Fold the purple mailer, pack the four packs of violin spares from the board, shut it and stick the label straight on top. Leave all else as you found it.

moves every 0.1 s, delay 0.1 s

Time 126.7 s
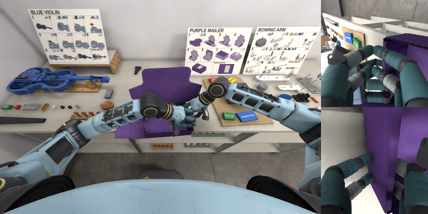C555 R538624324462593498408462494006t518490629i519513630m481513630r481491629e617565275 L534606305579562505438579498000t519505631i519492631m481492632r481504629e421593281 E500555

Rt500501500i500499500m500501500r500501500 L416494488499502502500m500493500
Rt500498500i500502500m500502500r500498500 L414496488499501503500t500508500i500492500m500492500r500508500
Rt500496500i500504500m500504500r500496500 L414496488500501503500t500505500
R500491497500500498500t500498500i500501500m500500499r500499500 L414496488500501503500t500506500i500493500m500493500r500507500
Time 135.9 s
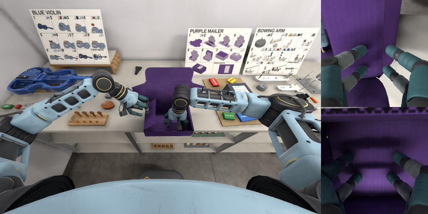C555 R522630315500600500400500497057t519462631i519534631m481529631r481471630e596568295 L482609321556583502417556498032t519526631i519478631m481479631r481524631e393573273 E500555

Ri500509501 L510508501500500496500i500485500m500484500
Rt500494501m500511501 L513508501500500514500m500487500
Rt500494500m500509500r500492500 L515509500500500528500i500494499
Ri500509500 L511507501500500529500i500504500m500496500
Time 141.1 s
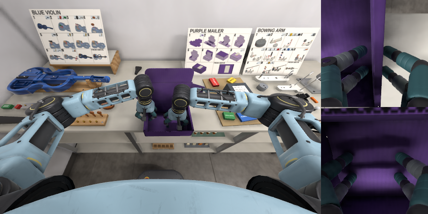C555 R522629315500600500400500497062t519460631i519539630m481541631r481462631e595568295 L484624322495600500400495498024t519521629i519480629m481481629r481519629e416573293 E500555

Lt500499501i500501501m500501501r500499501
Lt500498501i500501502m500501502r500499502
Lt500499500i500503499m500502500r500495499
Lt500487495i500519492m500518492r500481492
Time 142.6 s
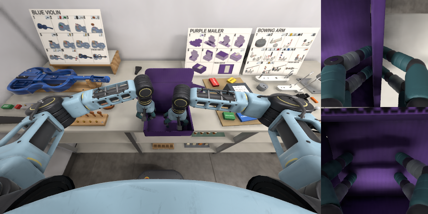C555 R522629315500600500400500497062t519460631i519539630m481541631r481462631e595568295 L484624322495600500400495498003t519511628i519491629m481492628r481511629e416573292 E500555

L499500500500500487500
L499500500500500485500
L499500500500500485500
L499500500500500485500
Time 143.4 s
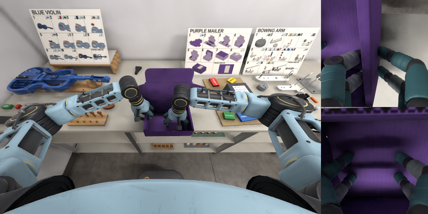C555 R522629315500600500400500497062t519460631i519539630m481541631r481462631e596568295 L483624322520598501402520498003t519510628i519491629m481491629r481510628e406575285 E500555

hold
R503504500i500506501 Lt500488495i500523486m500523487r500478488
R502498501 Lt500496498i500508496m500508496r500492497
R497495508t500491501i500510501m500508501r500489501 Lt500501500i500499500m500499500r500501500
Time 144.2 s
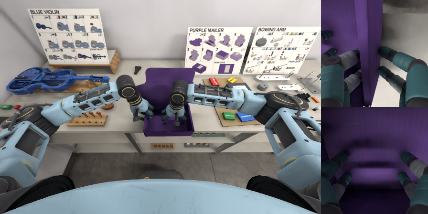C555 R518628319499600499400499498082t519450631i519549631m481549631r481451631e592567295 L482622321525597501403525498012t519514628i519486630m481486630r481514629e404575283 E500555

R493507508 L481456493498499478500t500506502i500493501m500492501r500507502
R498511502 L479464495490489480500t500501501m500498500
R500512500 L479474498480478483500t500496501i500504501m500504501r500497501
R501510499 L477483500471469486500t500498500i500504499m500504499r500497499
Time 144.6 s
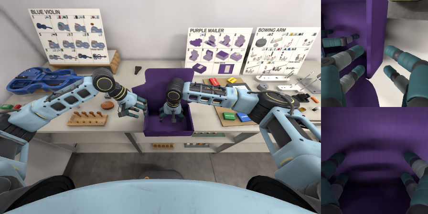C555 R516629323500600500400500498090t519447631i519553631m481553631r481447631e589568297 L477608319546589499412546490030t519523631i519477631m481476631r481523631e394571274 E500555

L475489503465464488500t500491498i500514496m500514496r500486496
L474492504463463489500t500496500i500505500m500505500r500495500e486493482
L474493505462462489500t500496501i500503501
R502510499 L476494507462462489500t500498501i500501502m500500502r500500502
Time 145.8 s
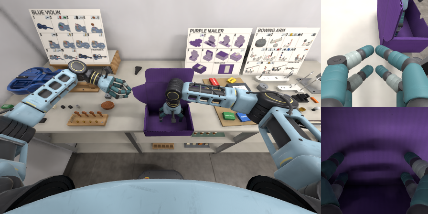C555 R516630323500600500400500497090t519446631i519553631m481553631r481446631e588568298 L458601343584553494498492400001t519509631i519492631m481491631r481509631e393572273 E500555

Rm500501500 Lt500496499i500506498m500505498r500495498
Lt500489495i500517491m500516492r500484492
Lt500481489i500529482m500527483r500473483
Lt500477485i500535475m500533477r500467477
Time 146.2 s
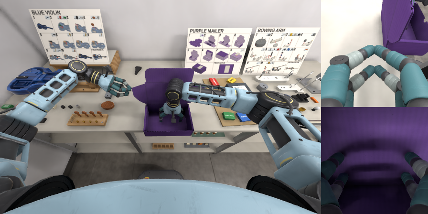C555 R516630323500600500400500497090t519447631i519553631m481553631r481447631e588568298 L458601346585553496502490401000t519505631i519494631m481494630r481506630e394572274 E500555

L503500500i500534475m500532477r500468477
Rr500502501 L510499497t500478486e499497500
Rt500502501 L519499493501500500500
L525499490
L527499489502499500500t500479487
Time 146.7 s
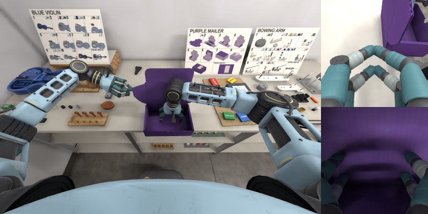C555 R516630323500600500400500497090t519447631i519553631m481553631r481447631e588568298 L460601346585553497502490401000t519504630i519495631m481495630r481505630e393572274 E500555

L519498485t500485491i500526483m500524485r500476485
L511498481t500498498i500508495m500507496r500493496
L505497478t500513501i500489500m500488501r500512501
L505498477t500508501i500493500m500493501r500507501
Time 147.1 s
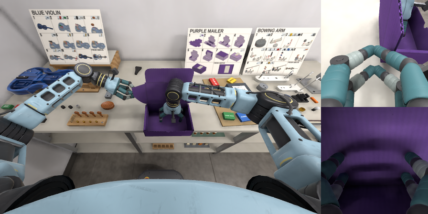C555 R516630323500600500400500497090t519447631i519553631m481553631r481447631e588568298 L467601341585553498503492400000t519505630i519495631m481495630r481505630e392572271 E500555

Rr500502501 L510498480t500520501i500482501m500482501r500518501
L515499484t500511500i500493500m500493500r500506500
Rt499502501 L520499489t500523499i500484500m500484500r500515500
L523499493t500513500i500495500m500495500r500505500
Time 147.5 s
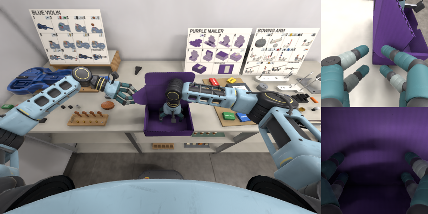C555 R516630323500600500400500497090t519447631i519553631m481553631r481447631e588568298 L470600334585553499503492400022t518520631i519482631m481482631r481518631e389571267 E500555

L525499497t500522499i500486500m500486500r500514500
Rr500502501 L526500500t500514500i500495500m500495500r500506500
L526500502
Rm500500501 L526501504t500499501i500505500m500506500r500495500
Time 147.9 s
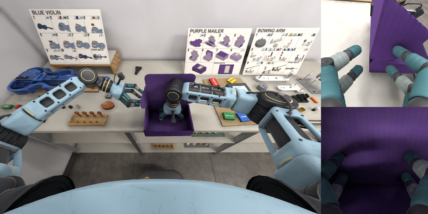C555 R516630323500600500400500498090t519447631i519553631m481553631r481447631e588568298 L477600333585553498503492400050t518537630i519471631m481471631r481529631e391573269 E500555

L525501507t500488502m500506500e512502515
L524501509t500487501i500511500m500511500r500489500
L521501512t500488501i500513500m500512500r500487500
L518501512t500494500i500508500m500506500r500492500
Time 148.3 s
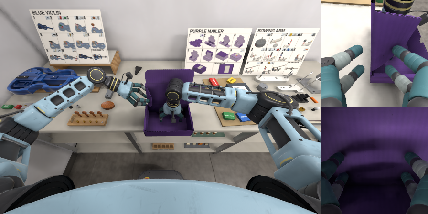C555 R516630324500600500400500498090t519447631i519553631m481553631r481447631e588568298 L485600335585553498503492400040t518532631i519476631m481477631r481524631e394574274 E500555

L512501509t500503500i500506500m500506500r500494500
Lt500497499i500504498m500505498r500496498
Lt500494499i500507497m500508497r500493497
Lt500492499i500507497m500507497r500492497
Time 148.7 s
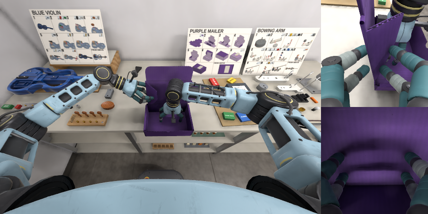C555 R516630323500600500400500498090t518447631i519553631m481553631r481447631e588568298 L489600338585553498503492400028t518529631i519485631m481485631r481516631e398574277 E500555

Rt500503501 Lt500494499i500506498m500506498
Lt500495499i500508497m500505498r500491497
Rm500500499 Lt500496499i500508497m500506498r500490497
Rt500503500r500502500 Lt500496499i500509497m500506498r500489496
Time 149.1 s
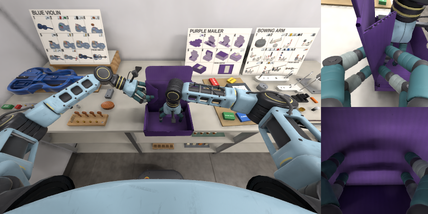C555 R516630323500600500400500498090t519447631i519553631m481553631r481447631e588568298 L489600338585553498503492400018t518522630i519489630m481490629r481513630e398575277 E500555

Ri500499500 Lt500496499i500509497m500507497r500487495
R501510499500500501500 Lt500496499i500509497m500507497r500486494
Rm500500501 Lt500496499i500508496m500508496r500485493
Ri500499501 L499500500t500496498i500508496r500487494
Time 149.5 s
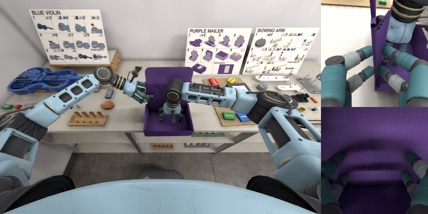C555 R516630323500600500400500498090t519447631i519554631m481554630r481447631e588568298 L489600338585553498503492400010t518518629i519493629m481493628r481512630e397575277 E500555

L493499496t500499500i500501499m500501499r500493497
Rm500499501 L485498491t500504501i500491502m500491502r500504500
Ri500498501 L473497489t500514502i500476503m500476503r500518501
Rt500502501 L463496489t500514502i500476503m500476503r500522502
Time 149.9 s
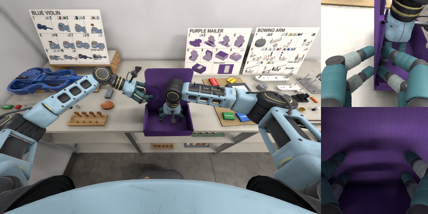C555 R516630323500600500400500497090t519447631i519554631m481554631r481447631e587568298 L488600337585553498503492400007t518516629i519494628m481493628r481511630e396574276 E500555

L451490492t500512501i500479501m500481501r500517501
L446484496t500505500i500491500m500491500r500508500
Rr500502501 L458485498t500501500i500498500m500498500
L476491499t500499500
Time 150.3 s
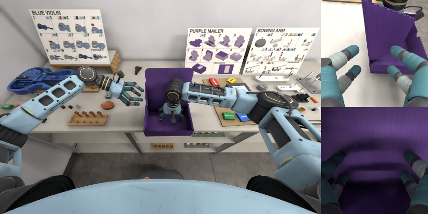C555 R516630323500600500400500498090t519447631i519553631m481553631r481447631e588568298 L473597334585553499504492400048t518532631i519468631m481469631r481530631e389571268 E500555

hold
hold
hold
Rr500503501
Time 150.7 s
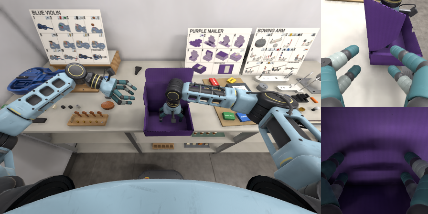C555 R516630324500600500400500498090t519446631i519553631m481553631r481446631e588568298 L467595333585553499503492400046t518531631i519469631m481469631r481531631e387569266 E500555

R505501497500500502500t500506500i500495500m500496500r500506500 L503500490504507504500t500498500i500504500m500504500r500497500
R511486492500500505500r500505500 L505500471512519509500t500493499i500512498m500512498r500488498
R517470488500500508500t500513500i500489500m500489500r500512500 L508499453520531515500t500495500i500505500m500505500r500495500
R521455484500500509500t500512500i500489500m500489500r500512500 L510498440524538518500t500495500i500507499m500507499r500493499
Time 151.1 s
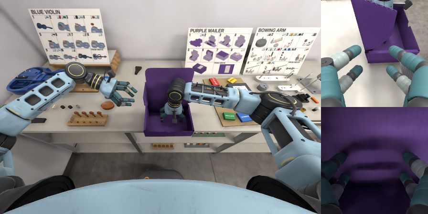C555 R518628321497600500400497497082t519451631i519549631m481550631r481450631e590568296 L468595328581558493492498400036t518527630i519475631m481475631r481525630e387568264 E500555

R522450482500499509500t500512500i500489500m500489500r500512500 L512498437525540519500t500490498i500515496m500514496r500486496e498488503
R522450483500499509500t500512500i500489500m500489500r500512500 L513500439525541520500t500498500i500503500m500503500r500497500
R525456488496504510500t500512500i500488500m500489500r500512500e534483478 L521502451525541520500t500501500r500501500
R530465494491512512500t500507500i500488500m500488500r500512500e534485474 L532504468525542520500t500505501i500493502m500493502r500507502
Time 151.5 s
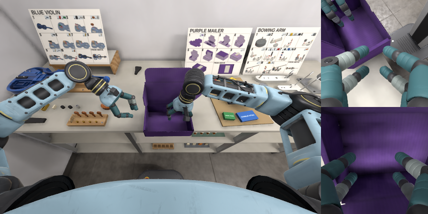C555 R524612317487599501401487497054t519467631i519537631m481537631r481464631e602563292 L472595309560577481449519416021t518521630i519484629m481483629r481517629e386565265 E500555

R538476499484522514500t500505500i500488500m500488500r500512500 L546506484525542520500t500506501i500490502m500490502r500510502
R545485505478530515500t500505500i500494500m500494500r500505500 L556507497526541520500t500506501i500490501m500491501r500509502
R550492508474535516500t500505500i500494500m500494500r500505500 L561508504526540519500t500507500i500489500m500490500r500510500
R551495509472537517500t500505500i500494500m500494500r500505500 L563508507526540519500m500493500r500507500
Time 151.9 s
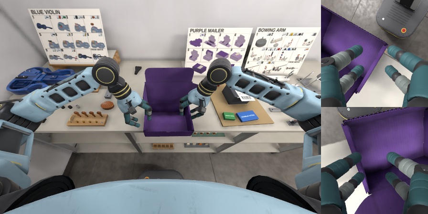C555 R534605317473596491405475519037t519473631i519526631m481527632r481475631e614559282 L483598303535592481417522449036t518527631i519475631m481475631r481526631e398566281 E500555

R551497508472538517500t500505500i500494500m500494500r500505500 L556512515523535518500t500509500i500490500m500489500r500510500
R550498508472539517500t500505500i500494500m500494500r500505500 L545517528517525516500t500513500i500487500m500486500r500513500e567486531
R547498512473538516500t500505500i500494500m500494500r500505500 L532524539510515513500t500510500i500490500m500489500r500510500e552490519
R542498519473538516500t500505500i500494500m500494500r500505500 L521530544505507510500t500516500i500483500m500483500r500517500
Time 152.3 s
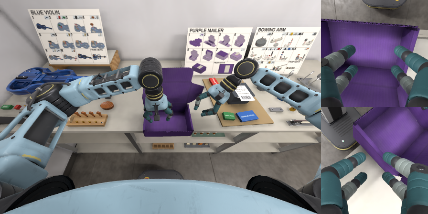C555 R551603320446581477432474569023t519480631i519519631m481520632r481480631e622559270 L502602311507600497400507493062t518540631i519461631m481461631r481539631e422564297 E500555

R532498532474536515500t500505500i500494500m500494500r500505500 L512536538502502506500
R521498547476534514500t500505500i500494500m500494500r500505500 L505542524r500510500
R512498559477532514500t500505500i500494500m500494500r500505500 L500547511
R507499566478531513500t500505500i500494500m500494500r500505500e475512537 L498550502
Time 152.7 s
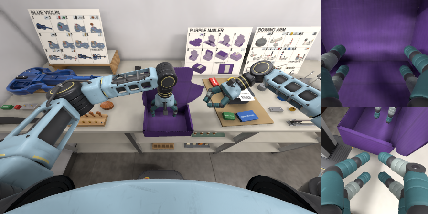C555 R561602332425564482469491595010t519486631i519513631m481513632r481486631e623560267 L506614322499600499400499497088t518552631i519448631m481448631r481552631e433564300 E500555

R503499557482526511500t500505500i500494500m500494500r500505500 L497545500
R500499536489517506500t500505500i500494500m500494500r500505500 L498534499
R499499516t500505500r500505500 L499524499
Rt500504500r500505500 L499516498
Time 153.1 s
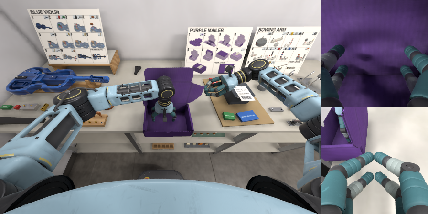C555 R563602348415552491494508600000t519491631i519507632m481507632r481491631e616563277 L506627322500600499400500497090t518553631i519447631m481447631r481553631e434570298 E500555

Rt500506497i500489495m500489495r500510496 L499512498
Rt500515492i500477487m500477487r500522488
Rt500521487i500467477m500468477r500531478
Rt500523486i500465474m500466474r500534475
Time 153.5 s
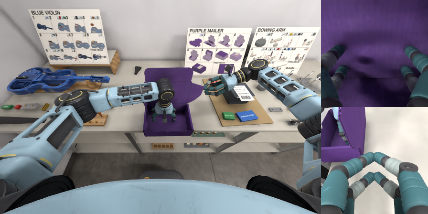C555 R562601350415552493497509600000t519494631i519505632m481505631r481494631e615564278 L506630323500600500400500497090t518553631i519447631m481447631r481553631e434571299 E500555

Ri500466474r500533476 Lt501500500
Rm500467475
R497499499
R489499496 Lr500499500
R481498493
R474497490 Li500499500
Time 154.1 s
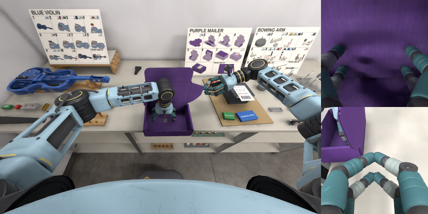C555 R562601350415552493497508600000t519495630i519505631m481504631r481495631e615564278 L506629323500600500400500497090t519553631i519447631m481447631r481553631e434571299 E500555

R472497489i500466475 Lt501499501
R479497485t500516491i500474483m500475483r500525484 Lr500499501
R490497481500500500500t500503498i500492494m500493495r500508495
R496497477t500488501i500511499m500512500r500489500
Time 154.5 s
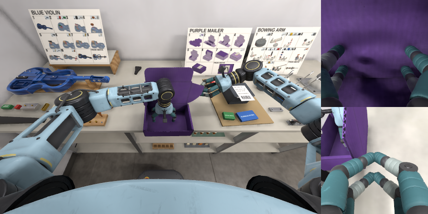C555 R554601346415553493497508600000t519495630i519505631m481504631r481494631e617564276 L506629323500600500400500497090t519553631i519447631m481447631r481553631e434571299 E500555

R496497476t500493501i500507500m500507500r500494500
R491498479t500480501i500517501m500518501r500483501
R486498482t500488501i500507501m500507501r500494501
R481498487t500477499i500516500m500516500r500484500
